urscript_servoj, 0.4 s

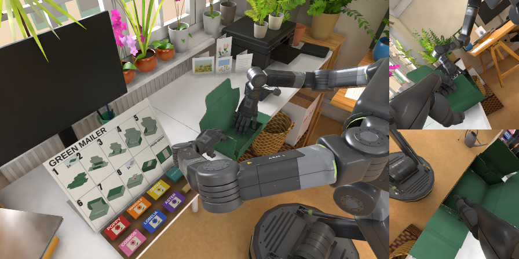R joints 52 23 -56 87 57 -95 -44, 464 -125 780, 3 -49 -87, -4 87 -49, 29, tips 56 104 74, 27 143 97, 4 153 102, -18 145 97, -40 123 85. L joints 88 54 -120 85 -3 51 65, 447 177 838, 1 -50 -87, -3 87 -50, 55, tips 15 -12 124, 21 -82 126, 4 -81 125, -12 -82 122, -27 -84 109. Torso joints 273. Base. Camera 52 760 1609, 48 -54 -69, -76 -65 -2
servoj([0.9156, 0.3994, -0.9702, 1.5106, 0.9880, -1.6511, -0.7638]) # right
rq_move(177) # right
set_thumb([0.056, 0.104, 0.074]) # right
set_index([0.027, 0.143, 0.097]) # right
set_middle([0.004, 0.153, 0.102]) # right
set_ring([-0.018, 0.145, 0.097]) # right
set_little([-0.040, 0.123, 0.085]) # right
servoj([1.5413, 0.9417, -2.0901, 1.4751, -0.0569, 0.8825, 1.1282]) # left
rq_move(110) # left
set_thumb([0.015, -0.012, 0.124]) # left
set_index([0.021, -0.082, 0.126]) # left
set_middle([0.004, -0.081, 0.125]) # left
set_ring([-0.012, -0.082, 0.122]) # left
set_little([-0.027, -0.084, 0.109]) # left
set_torso([0.273])
set_base([0.000, 0.000, 0.0000])

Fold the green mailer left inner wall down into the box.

servoj([0.9228, 0.3855, -0.9981, 1.4908, 0.9595, -1.6706, -0.7499]) # right
rq_move(187) # right
set_middle([0.003, 0.146, 0.109]) # right
set_ring([-0.018, 0.145, 0.098]) # right
servoj([1.5418, 0.9254, -2.0847, 1.4918, -0.0559, 0.8525, 1.1392]) # left
set_index([0.021, -0.081, 0.126]) # left
set_middle([0.004, -0.082, 0.125]) # left
set_ring([-0.012, -0.083, 0.122]) # left
